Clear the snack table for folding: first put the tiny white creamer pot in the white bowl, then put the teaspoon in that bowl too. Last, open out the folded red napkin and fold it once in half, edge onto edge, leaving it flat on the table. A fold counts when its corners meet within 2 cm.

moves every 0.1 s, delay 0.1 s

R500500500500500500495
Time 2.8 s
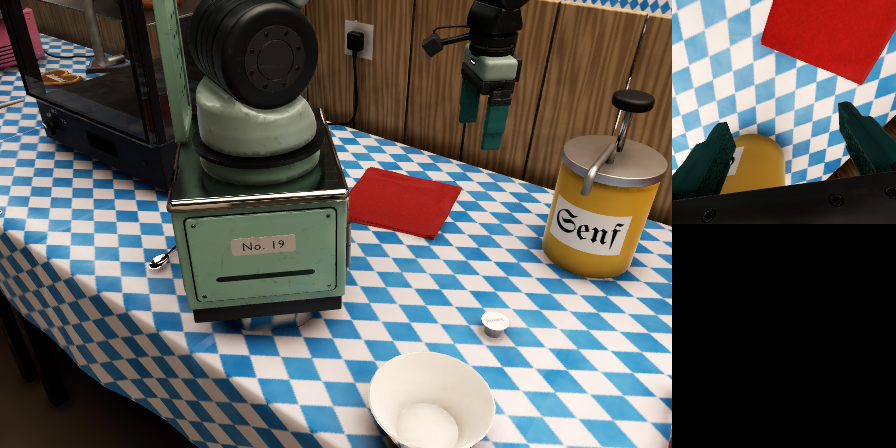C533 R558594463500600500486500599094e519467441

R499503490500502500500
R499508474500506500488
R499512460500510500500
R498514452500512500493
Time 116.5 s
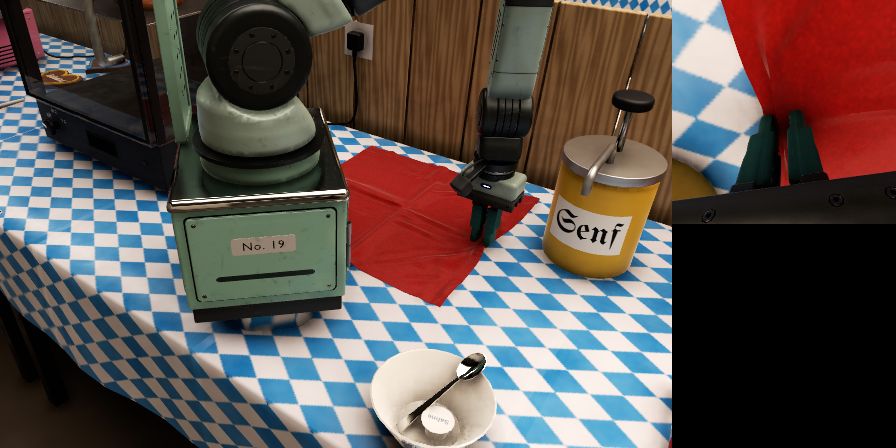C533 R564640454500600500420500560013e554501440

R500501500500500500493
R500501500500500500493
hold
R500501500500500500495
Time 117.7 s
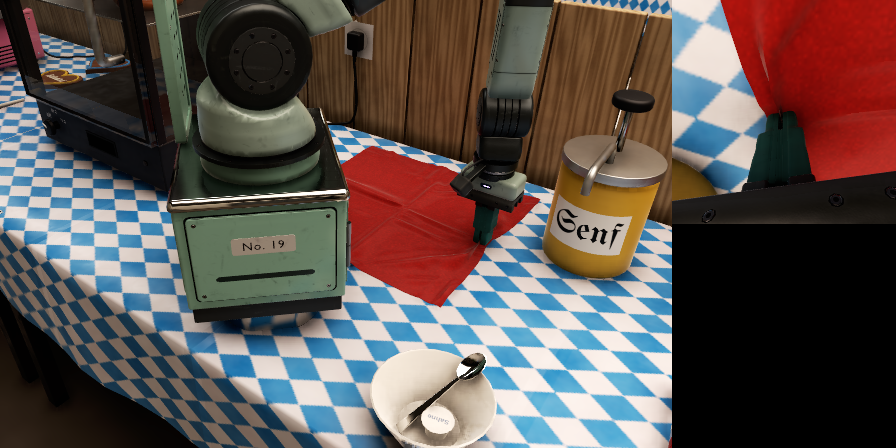C533 R564640454500600500420500560002e554501440

R481470516498500498500e477472511
R477466518497500497500e469468518
R475465519497500496500e464467519
R475465519497500496500e464469512
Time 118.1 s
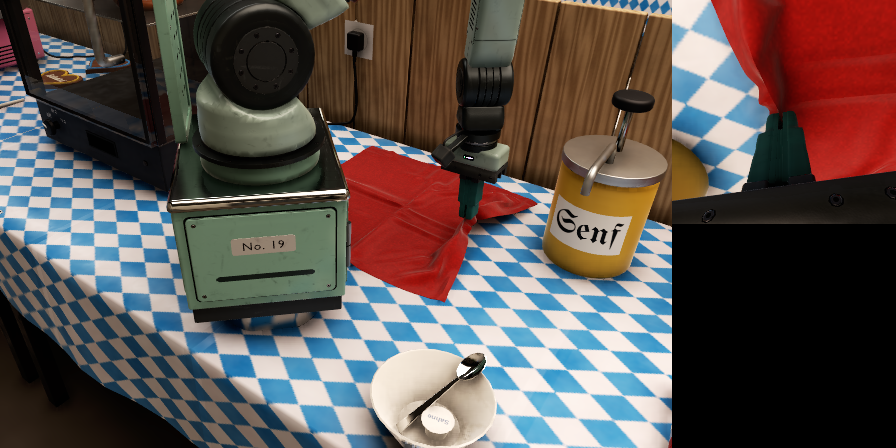C533 R556628460503600498420504560002e544490446

R474463520497500496500e464470506
R473463520496500496500
R474465519496500497500
R474467520497500496500
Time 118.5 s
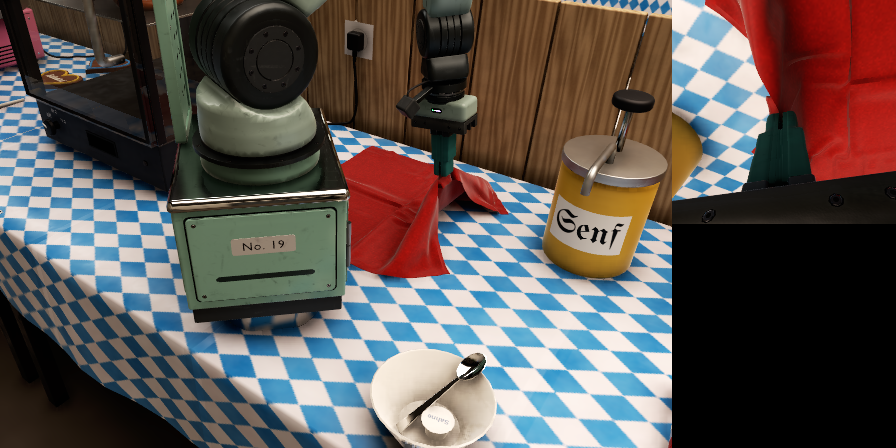C533 R545612469510599493421512560002e528477449

R471470522496500495500
R469477524496500495500
R466490526496500495500
R466506526496500495500
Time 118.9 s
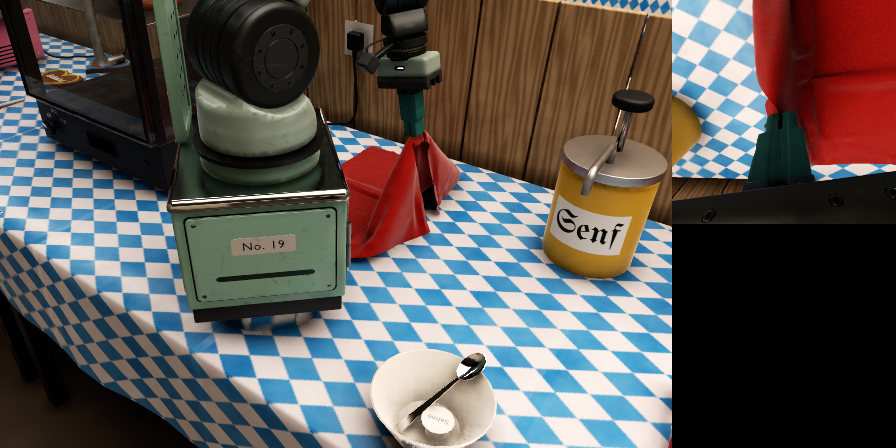C533 R533599478517598488422521559002e514469451

R468520525496500495500
R470529523496500495500
R474533520497500496500
R475535520497499496500
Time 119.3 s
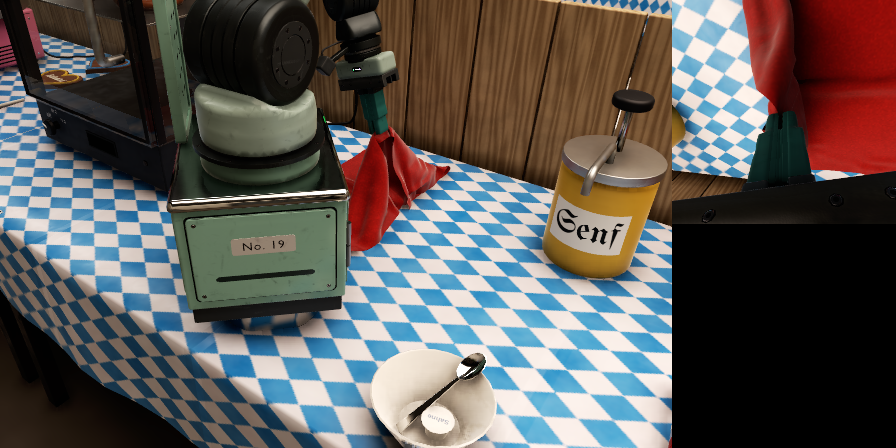C533 R519606489524595481424531557002e506475468

R475536520497499496500
R475535519497500496500
R475534519498500496500e483536533
R476533518498500496500
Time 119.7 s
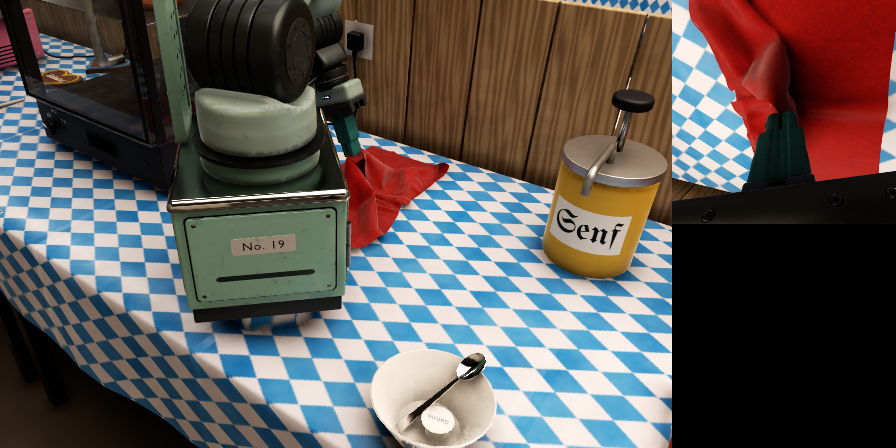C533 R508622497530593477426538555002e499490486

R480527515
R485520512499500499500
R487517510
R488514509500500500516
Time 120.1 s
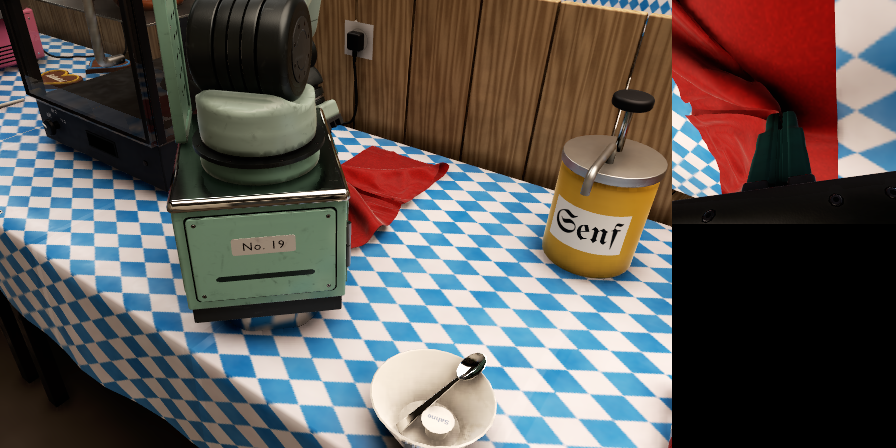C533 R499634504534591474428542554002e493503496

R493509506
R498503502
hold
R499498500
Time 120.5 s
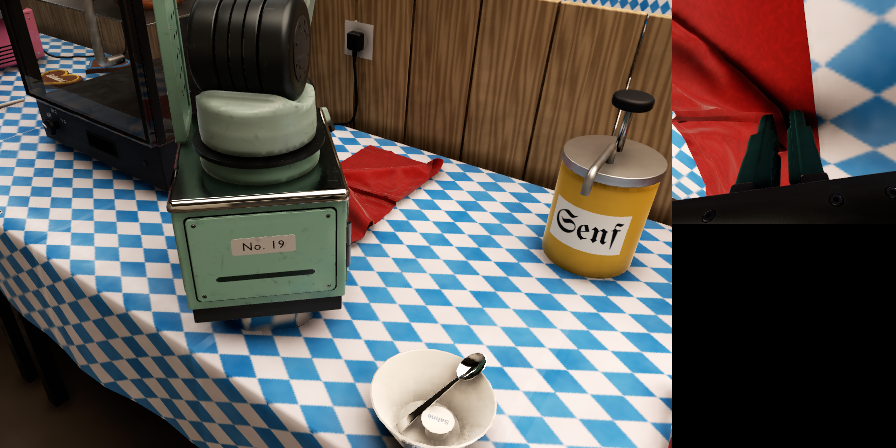C533 R496638507534590474428543554018e491508498

R497488502
R495476504
R498470502502500502500
R503470498504500505506
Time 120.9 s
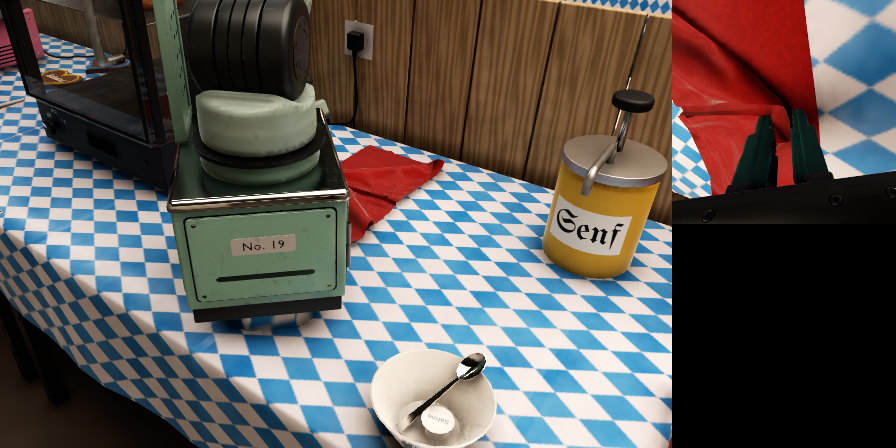C533 R495633508534591475428542554018e491504496

R508477494507500509500
R512484491509500513506
R513489490509500514500
R513490491509500512500
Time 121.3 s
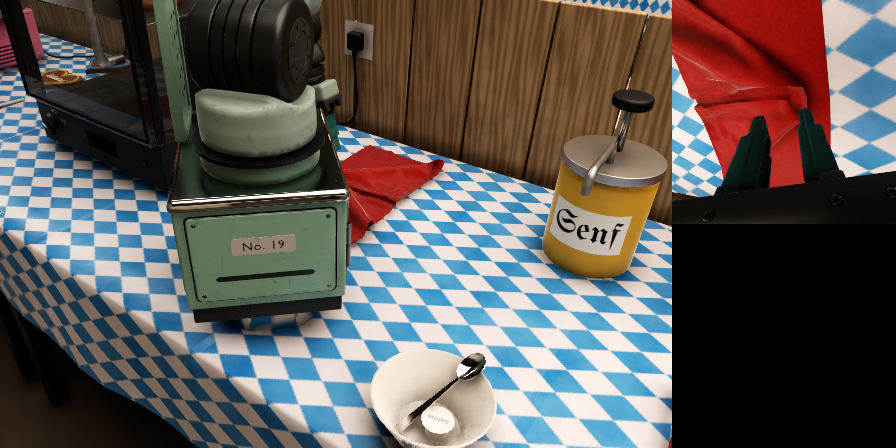C533 R498622505522596484423527558028e499491486

R508494494506500507500
hold
hold
hold
